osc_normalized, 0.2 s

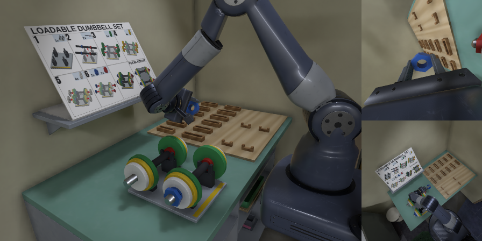R 486 -72 220, 1 -91 -41, 19 40 -90, 46. Base. Camera 26 661 517, 53 -76 -37, -83 -56 -3

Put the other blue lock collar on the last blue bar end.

[-0.005, 0.003, 0.004, 0.000, 0.000, 0.000, 0.33, -0.015, 0.333, 0.000]
